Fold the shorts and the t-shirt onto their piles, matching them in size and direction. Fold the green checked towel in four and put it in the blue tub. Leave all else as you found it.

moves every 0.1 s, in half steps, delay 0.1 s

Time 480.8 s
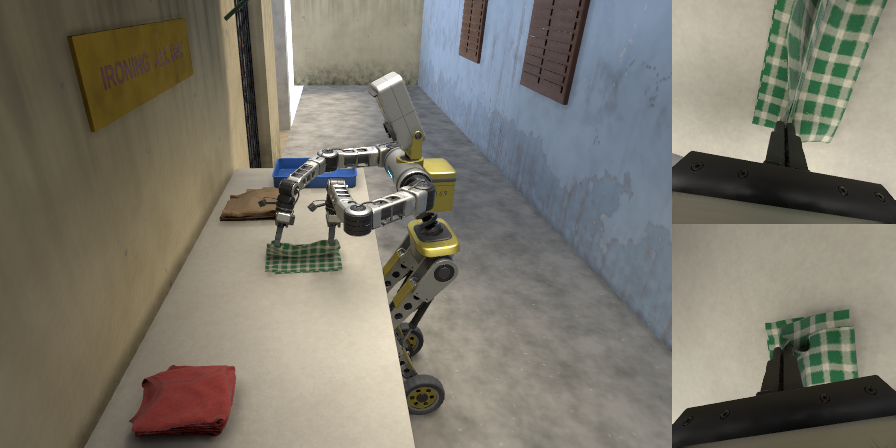C527 R440713617476592470486527595002e488656697 L491713621490599489492510599002e512656557

R503538468495498503500 L503536470498500500500
R502534475 L502534475
R500526484497500503500 L502528481
R499518488 L501518487
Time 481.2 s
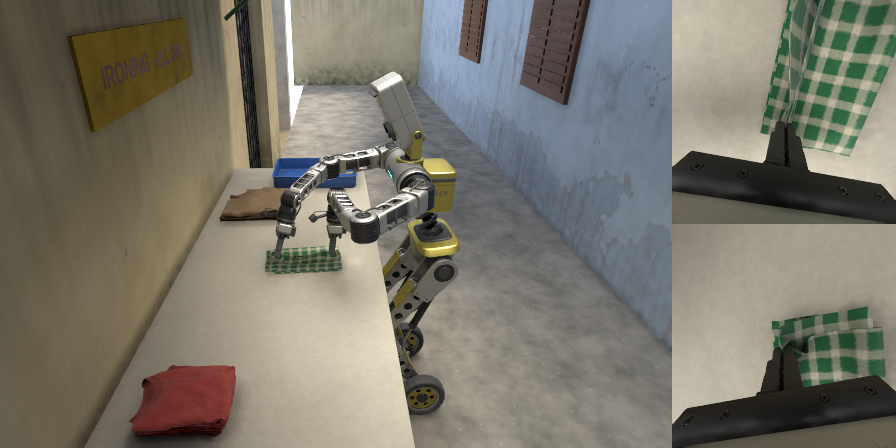C527 R440721611474591467484530594002e490662691 L491721614490599489492510599002e517661552

R501510494 L501510496
hold
hold
hold
R500500500 L500498500500500502500
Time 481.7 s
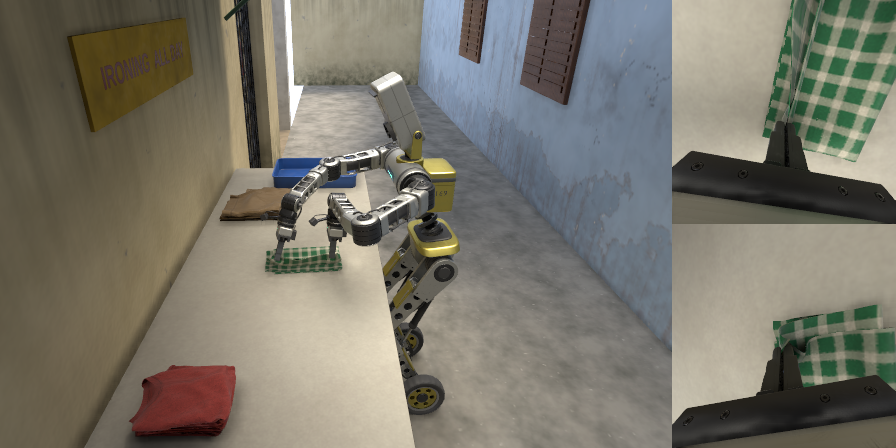C527 R440722610474590467484530594002e490663690 L491722614490599489492510599002e518661551

hold
L500500500500500500500
hold
R499494504 L500494502
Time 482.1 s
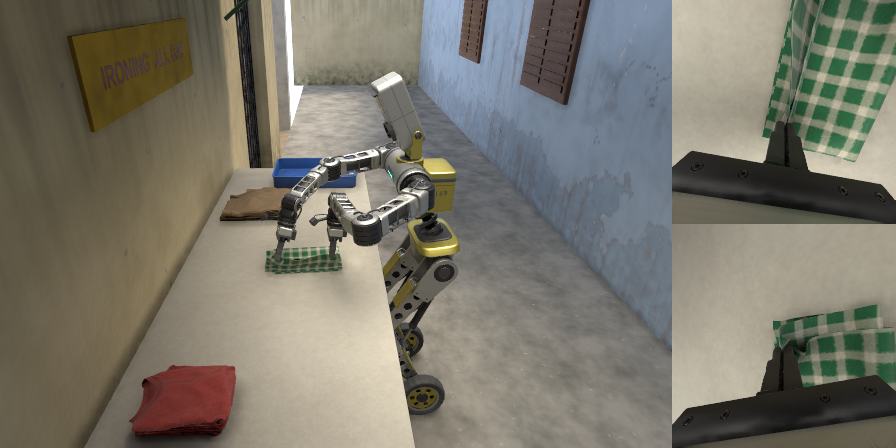C527 R440722610473590467484530594002e490663690 L491722614489599489492510599002e518661551

R498486509502500500500 L500486508
R499478515503500497500 L499478515
R500472518503500497500 L498472519501500498500
R498466525503502497500 L498466525
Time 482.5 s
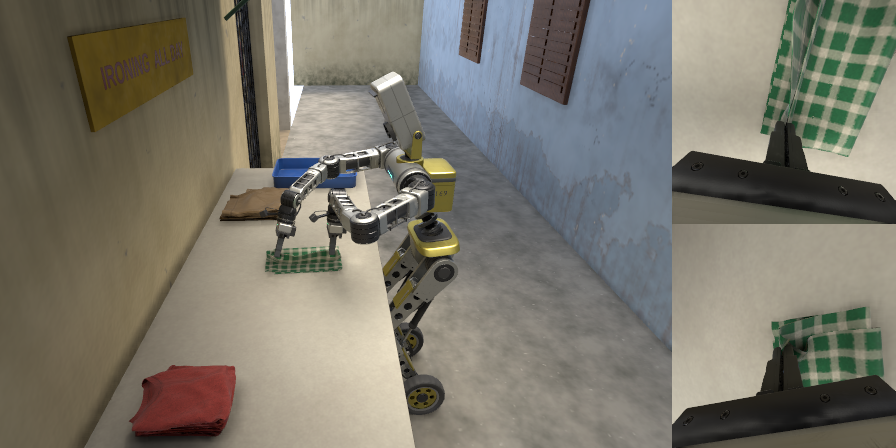C527 R440718613475591469484528595002e489660693 L491718616490599489492510599002e516659553

R497462530505502495500 L497464530
R497462532505500495500 L498464533500500498500
R498464533505500495500 L498464535501500498500
R498466535507502494500 L498466535e479476526
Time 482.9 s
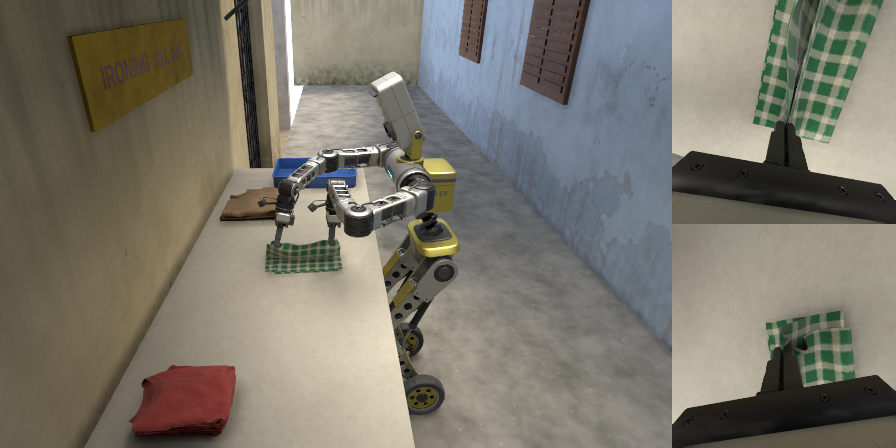C527 R440711619477593472486526596002e488656696 L491710623491599490492510599002e512657557

R497468538507502494500 L498468535501500498500
R497472538507502494500 L497472540
R496478542507502494500 L496476544501500498500
R497488546507502494500 L497486546
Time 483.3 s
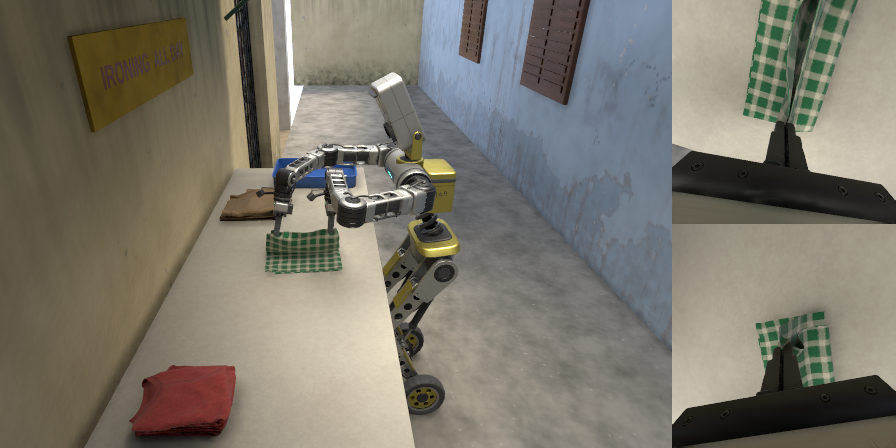C527 R439704629481596477489521597002e487651703 L490703632493599491492508599002e505652566

R495496548507502494500 L497496546501500498500
R497502548507500494500 L497504548
R497506546507500494500 L497508546
R498520527 L498520527502500500500
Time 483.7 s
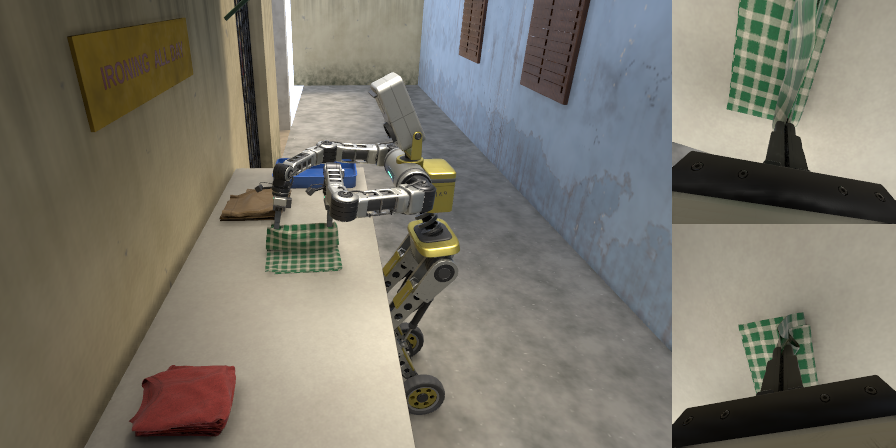C527 R438703639485597482490516598002e486651709 L489703643494599491492508599002e500652576

R500538502 L500536502
R501544479499500502500 L501542479
R501538469495500505500 L503538468
R501528463493500506500 L503530462499502502500
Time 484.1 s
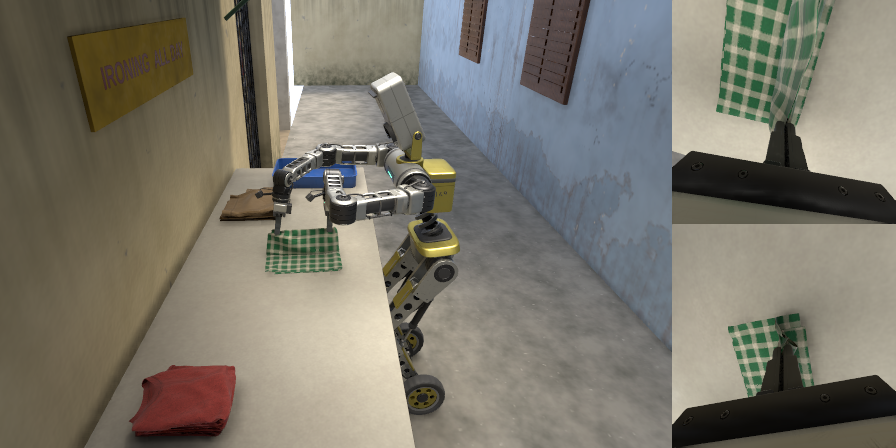C527 R438712636484597481490517598002e486655708 L489711640494600492492507599002e502656573

R502522456493500506500 L504522458
R503520454495498505500 L503520454498500500500
R503520454493498506500 L503520454498500500500
R504522456491498506500 L504520456499500502500
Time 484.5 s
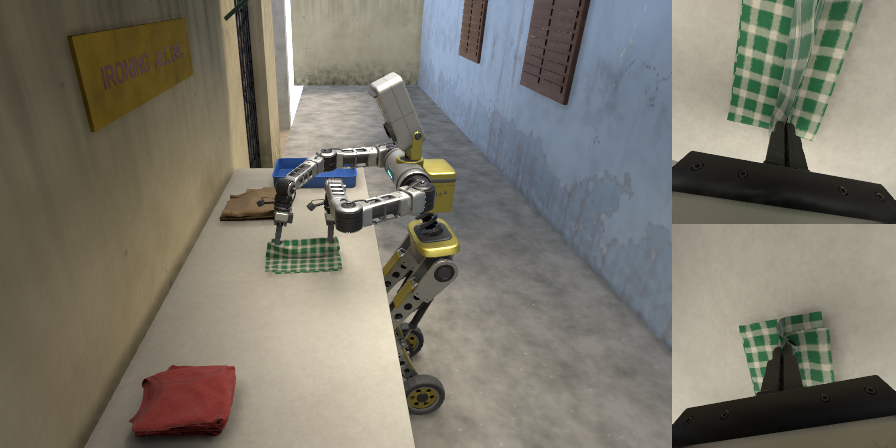C527 R439716627481595476488522597002e487658701 L490716630492599491492508599002e506659564

R502522458492498508500 L504522456499500502500
R502522456492498508500 L504522456497498503500
R504522456491498506500 L504522456
R503522460493500506500 L503522460
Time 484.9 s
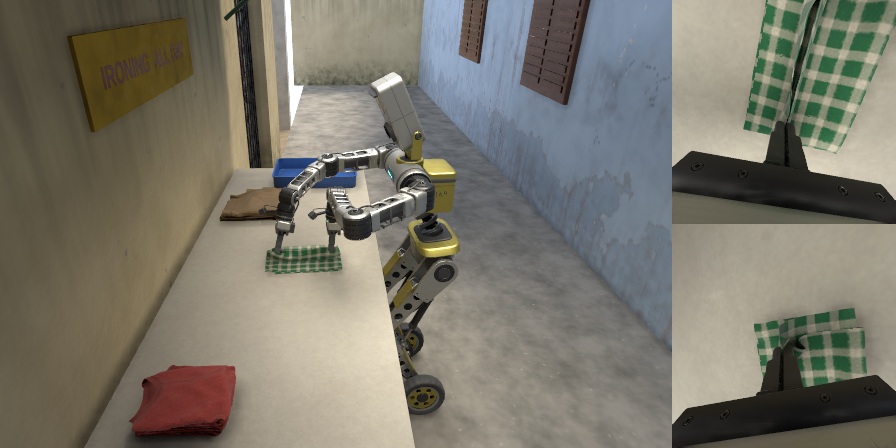C527 R440722617476592470485527595002e488662696 L491721620490599490491510599002e513661556

R503520462495500505500 L504520464498500500500e524502474
R501516471495498505500 L503516470e520496479
R500510482 L501512479
R500508490 L502506489
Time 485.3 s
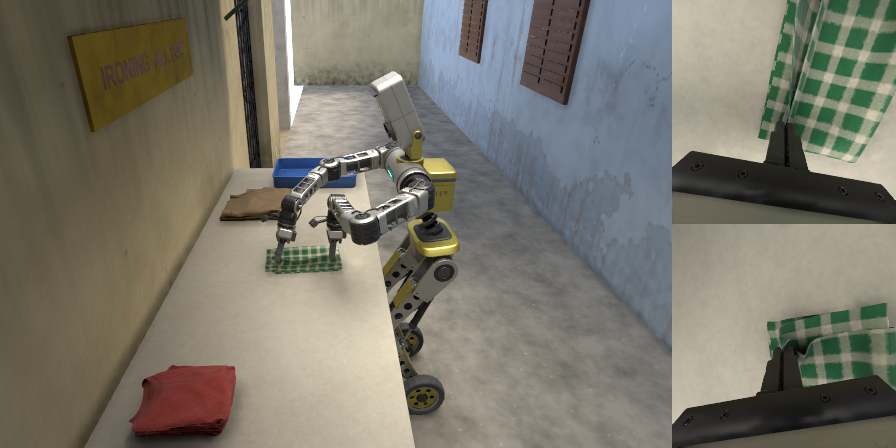C527 R440725611474591467484530594002e490665690 L491725614490599489491510599002e517661552

R501502496498500500500 L501502498500500502500
L500500500
hold
hold
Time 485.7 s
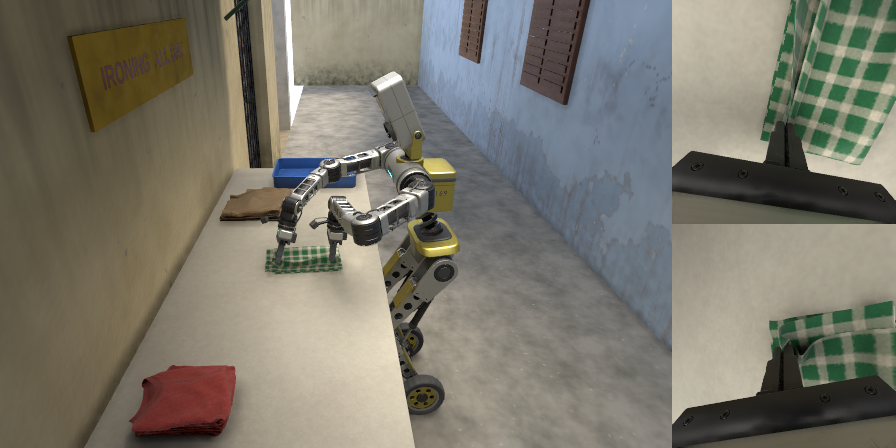C527 R440725610473590466484530594002e490665690 L491725613489599489491510599002e518661551

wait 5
R500504498 L501502498
R499506496 L501506494
R500510492 L502510489
R502510489 L501512487
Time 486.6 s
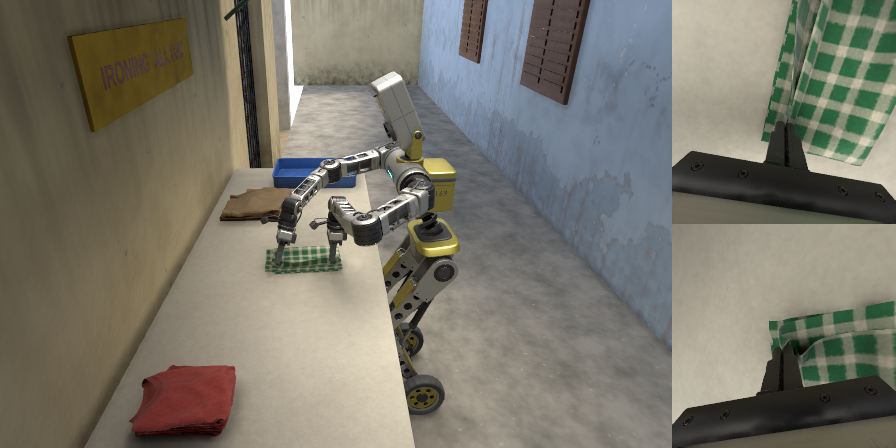C527 R440726610474590466484530594002e491666689 L491726613489599489491510599002e519662550

R500510492499500502500 L501512487
R499508494 L502508491
L501504496
hold
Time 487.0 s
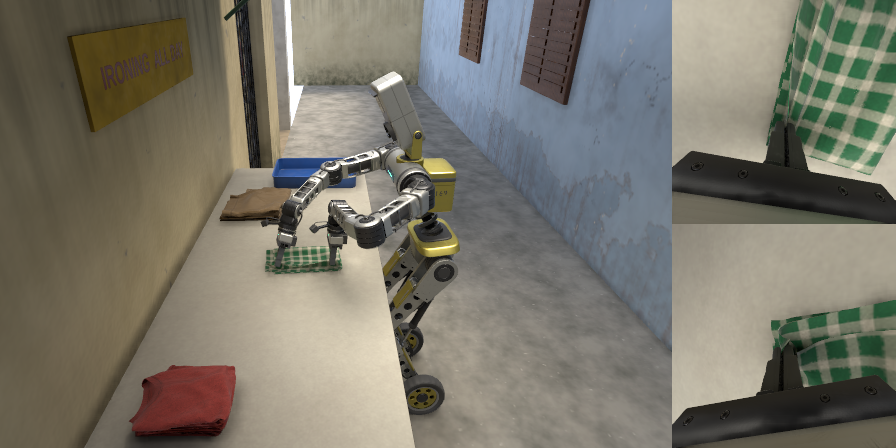C527 R440728608473590466484531594002e492667688 L491728610489599489491510599002e520662549

hold
hold
R500500500500500500514 L502502500498500500514
hold
hold
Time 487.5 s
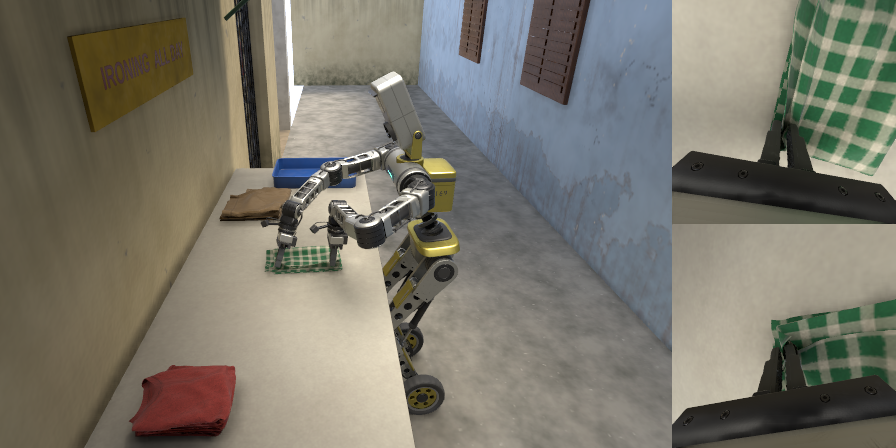C527 R440728608473590466484531594016e492667688 L492728610489599488491511599016e520662549

L498500500
hold
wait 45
R500500500500500500504 L500500500500500500504
hold
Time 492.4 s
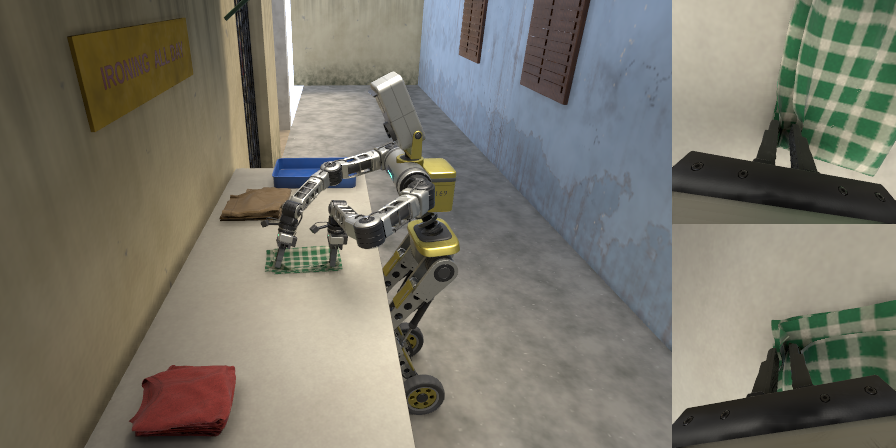C527 R440728608473590466484531594020e492667688 L492728610489599488491511599018e520662549

R500500500500500500504 L500500500500500500506
hold
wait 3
R501500494 L501500496
R501500487498498500500 L502498489
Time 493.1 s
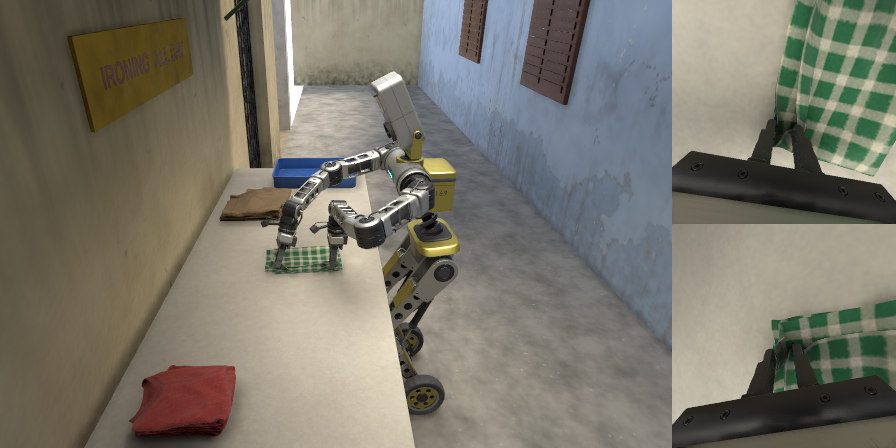C527 R440728608473590466484531594024e492667687 L492728610489599488491511599024e520662549

R501498479497498503500 L500496484
R500496475495498505500 L501494479
R501490471493498506500 L502490475499500502500
R504484472492498508500 L502484475
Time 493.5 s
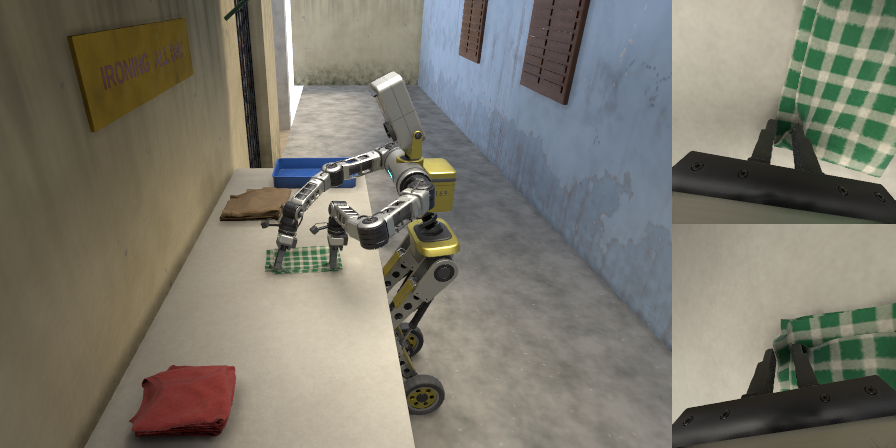C527 R441728603471588463481533593024e494667684 L492727606489599488491511599024e524661546

R501476479492498508500 L501476479499500502500
R499472488493498506500 L501472487499500502500
R499468494 L501470494
R501468498 L499468496
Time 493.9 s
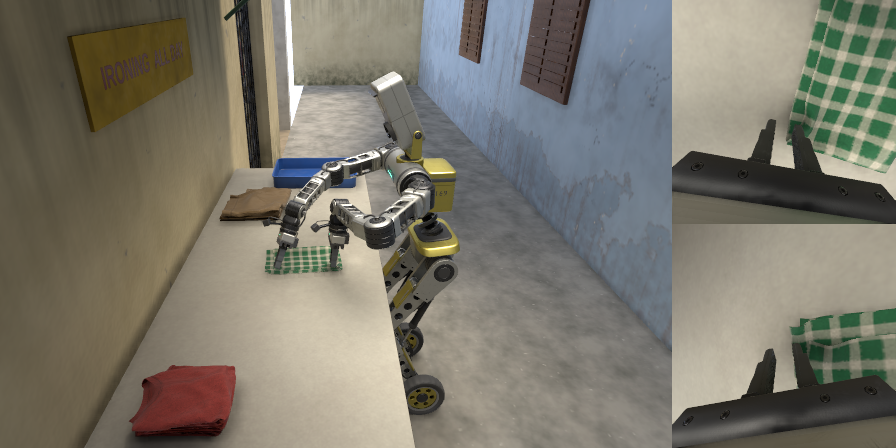C527 R441722599467585458478537590024e493665685 L492722602487598487491511599024e527659543

R501470498 L500470498
R501474498 L500472500
R500478500 L500478500
R500484500 L500486500
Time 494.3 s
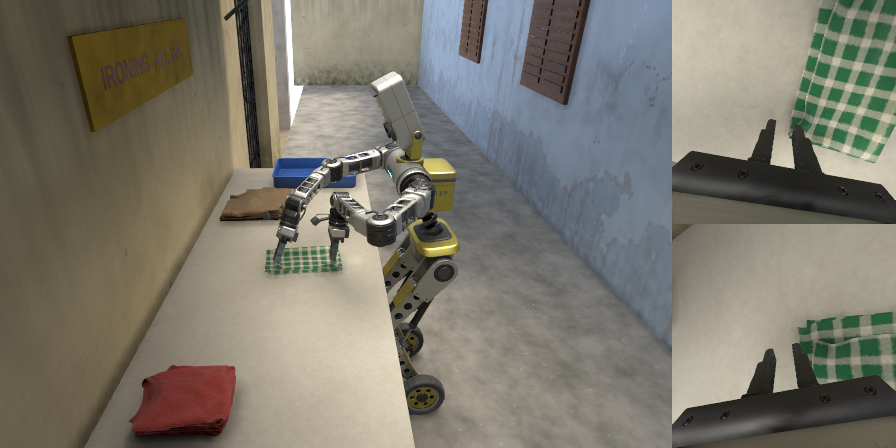C527 R441716598467585458478537590024e492661686 L492715602486598487491512599024e528656543

hold
L500498500
hold
hold
R501498514502494501500 L500500500500506500500
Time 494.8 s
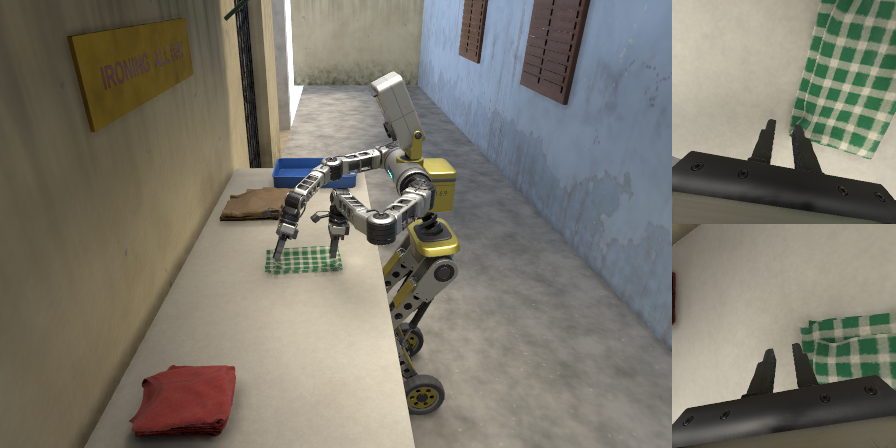C527 R441714598467585458478537590024e492661686 L492714602487598487491512599024e528656543

R505496528503488503500 L502498500500512502500
R506494544505484505500 L504496501500518502500
R513494554507478504504 L504496501502522501504
R518494566508472506500 L504498501503528503500
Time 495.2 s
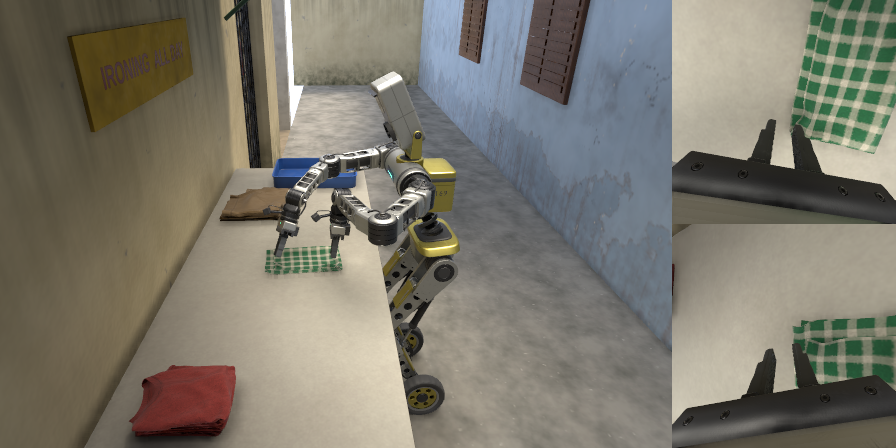C527 R442713606469585457468533589026e488659697 L493713602484598489501511599024e530656541

R521494571508470508500e483482584 L504498501503532503500
R523494571510468508500 L505498503503534503500
R524496566510468508500 L505498503503534503500
R527500561510468508500 L505500503502534501500
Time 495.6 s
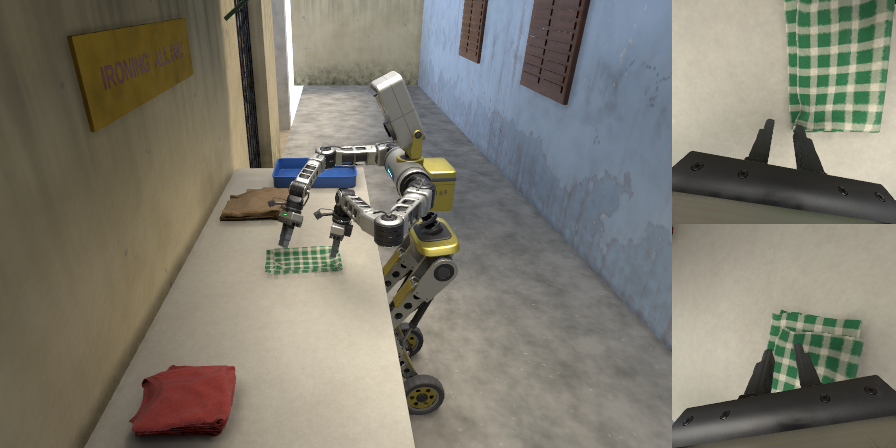C527 R447712621474586456447525581028e485656714 L494713603480598496525509596028e535656539

R530498557510468508506 L504500501502532501506
R532498548510468508500 L507500502503532503500
R533500542510468508500 L505498503503534503500
R533502533510468508500 L505500503503534503500
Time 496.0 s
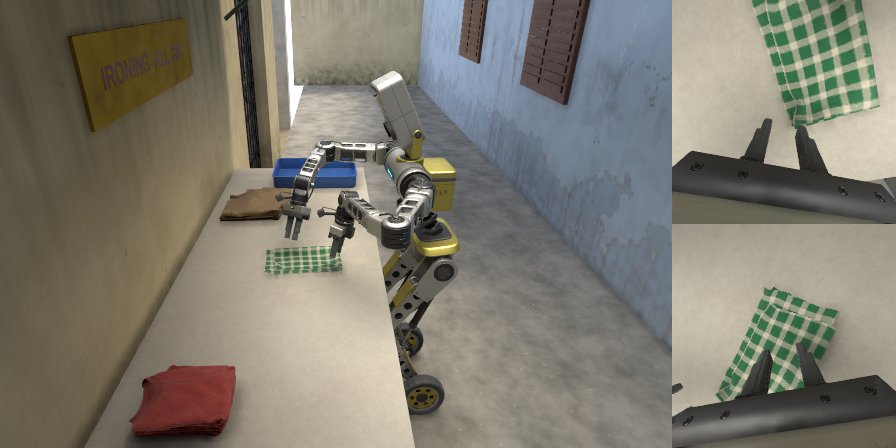C527 R454712633479588457427515567034e486654726 L495713603478597503549508587034e540657537

R535500525510470508500 L505500505503532503500
R537500518508472506500 L505500505503534503500
R540502511508472506505 L503502505503534503505
R542506511508472506500 L504504507503534503500
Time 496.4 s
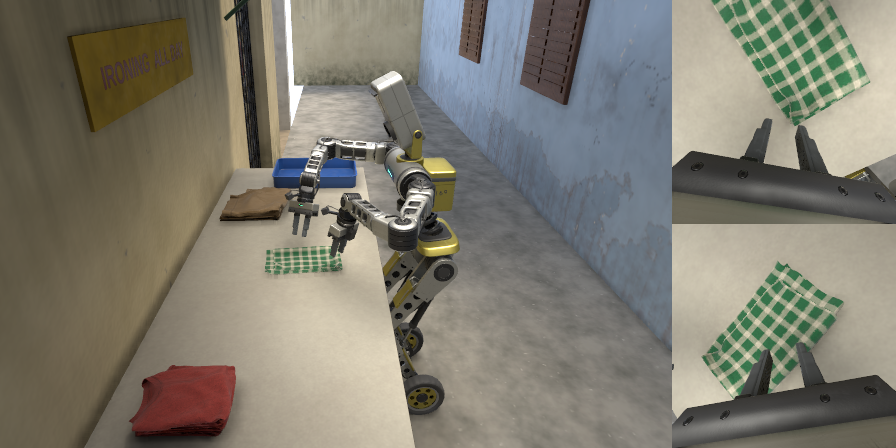C527 R462712638483589458413506549035e487653731 L496713604477597511569508571034e544657535

R546506510508474506500 L504506509503534503500
R547508509508474506500 L505508511502534501500
R551512508508474506500e502486500 L505510513502534501500
R553514508508474506500e501488498 L504510516503534503500e502498500
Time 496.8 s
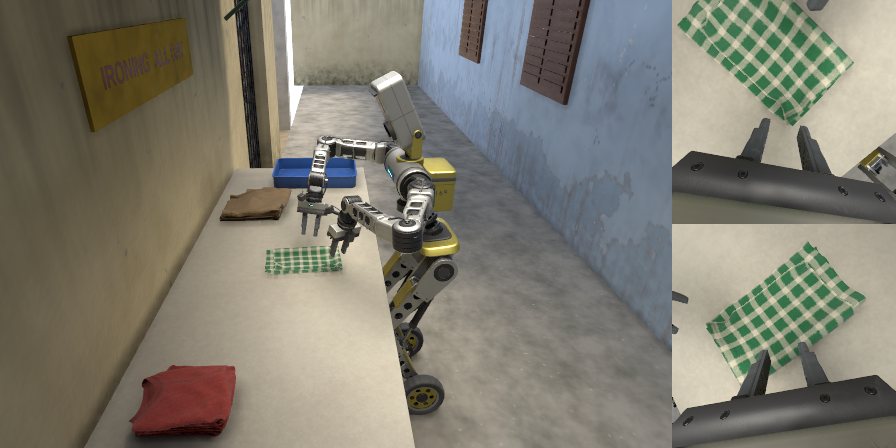C527 R472713640487591461405499530039e487651732 L497714606479596519585509551039e546659534

R555512505508474508500 L504510516503534503500
R557514505508474508500 L504512517505534503500
R559518504508474506500 L504516517505532503500
R557516505507476504500 L502514516503530503500
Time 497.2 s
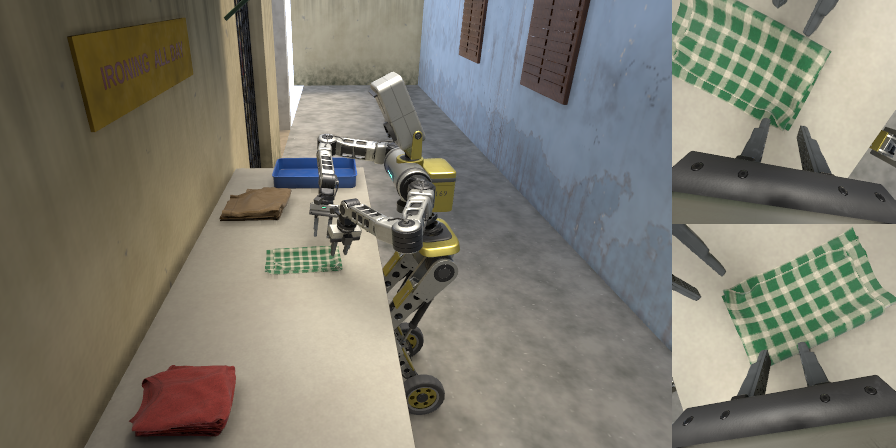C527 R483716641488592463401492512039e487650732 L498716610482595526595510530039e546658534

R550514504507478504507 L504512516500528502507
R539512501505484505500 L503510512502522501500
R529510501503488503500 L502508508502514501500
R517506502 L501504504
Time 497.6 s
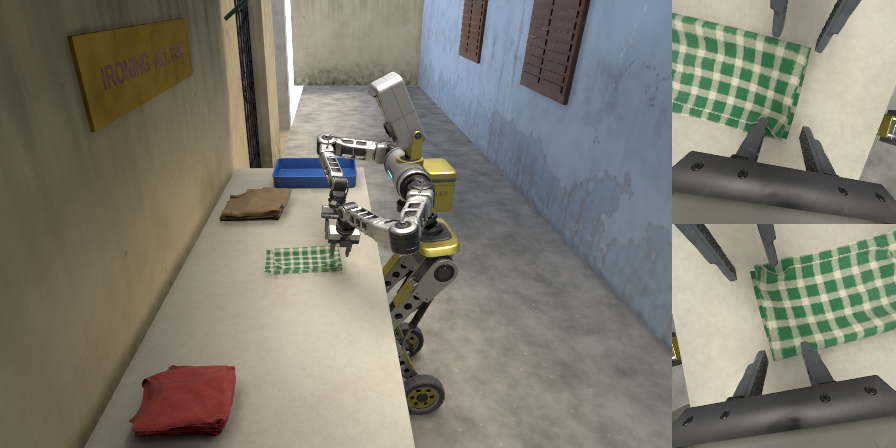C527 R495720642490594466401488495046e487651729 L498719613486594531599512509046e544660535

L500500502500502500500
hold
hold
hold
hold
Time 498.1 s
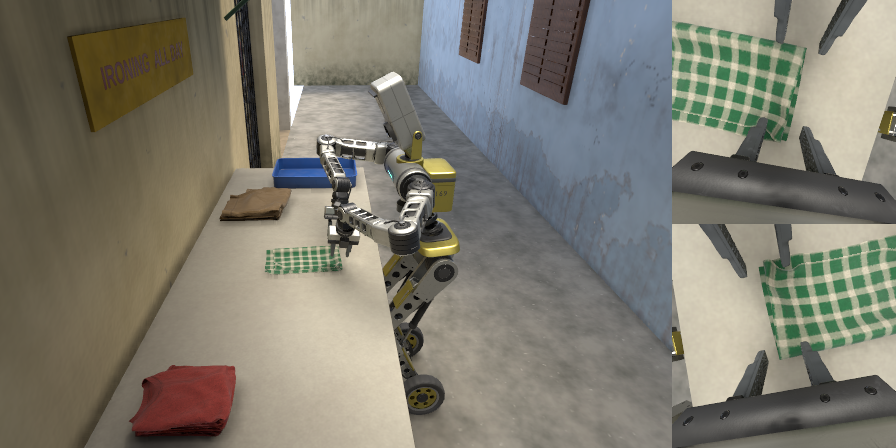C527 R496720642491594467401488493046e487651729 L498720613487594532599512507046e544660535

R500504498 L498504500
R498508500502500500500 L498510500
R498514500501500498500 L498516500500500498500
R498520500 L500520500
R498524500500500498500 L500522502501500496500
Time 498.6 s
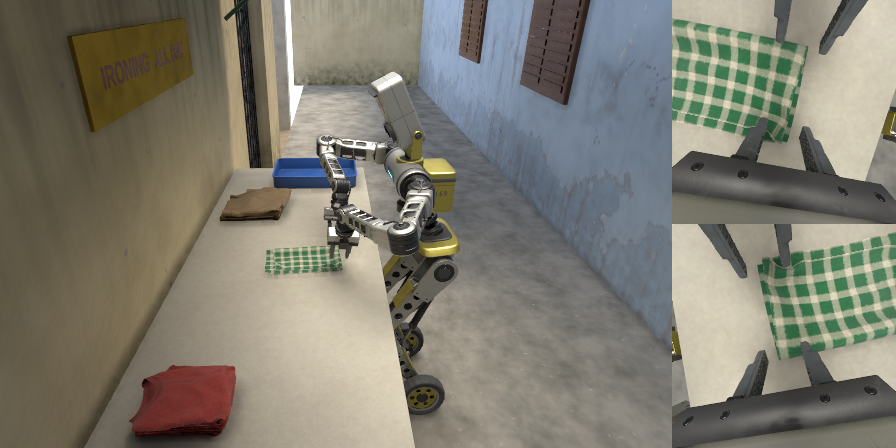C527 R496722642491594467401489493046e487653728 L498722613487594532599511508046e543661535

R500524500499500496500 L498524500
R500526500 L498526500500500498500
R499526502501500498500 L500526500
R500522500 L500524500
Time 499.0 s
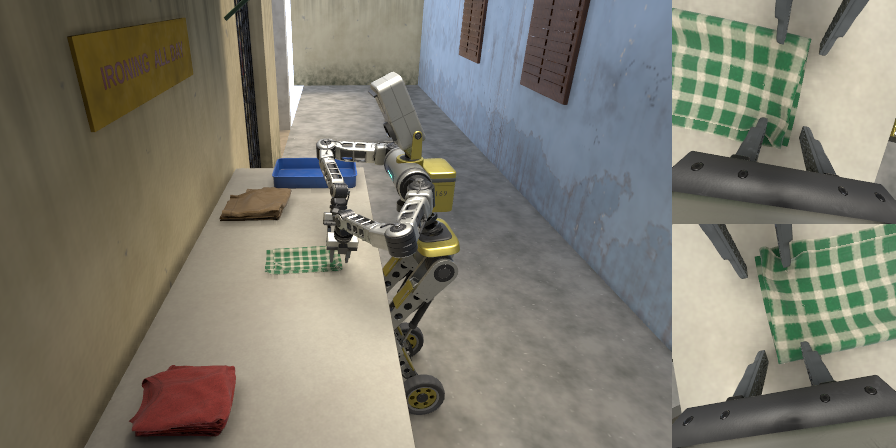C527 R496728642493594467401491493046e486656728 L498728614489594532599509507046e541663536

R500520500 L500520500
R500516500 L500516500
R500512500e499498496 L500510500
Re500500498 L500510500
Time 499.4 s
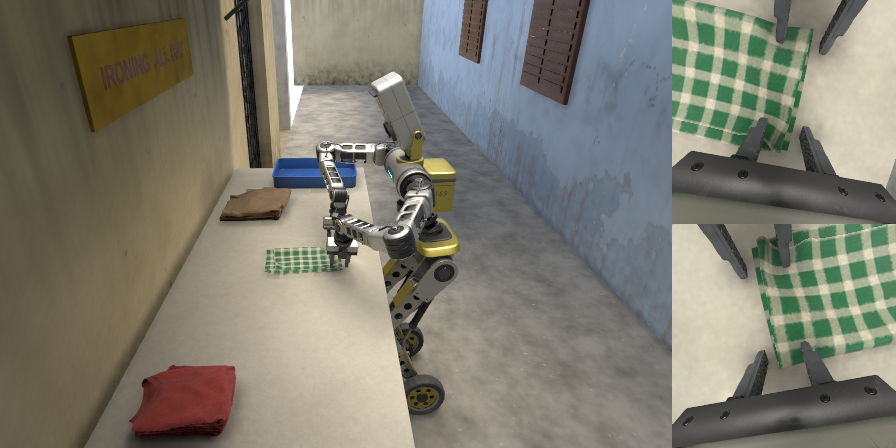C527 R496731642494594467401491493046e486657728 L498731613489594532599509508046e541664536

hold
hold
hold
R496512501500500502493 L498510500500500500494
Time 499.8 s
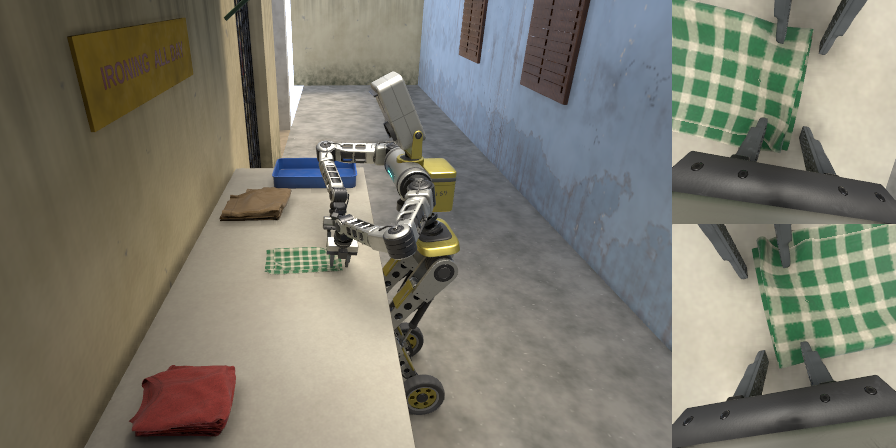C527 R496731642495594467401492493046e486657728 L498731613489594532599509508046e541664536

R494512499500500502487 L496510499500500500487
R492512500 L489508498
R484510500500502502491 L494508499500500498493
R482510500 L492510500
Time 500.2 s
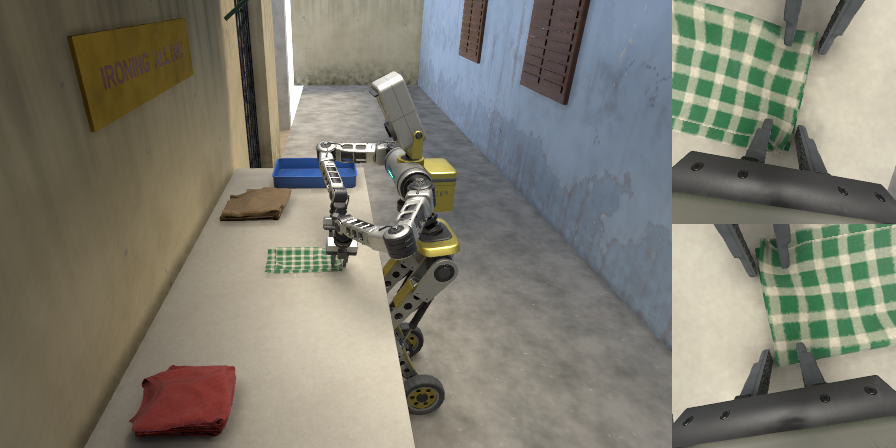C527 R495731642495594467401492493025e486658728 L497731614489594532599509508027e540664537

R488510501500500502492 L494510499500500498490
R488512501 L493510498500500498490
R490512500502502500492 L491510498500500498490
R488512501502502500500 L489510498500500500490
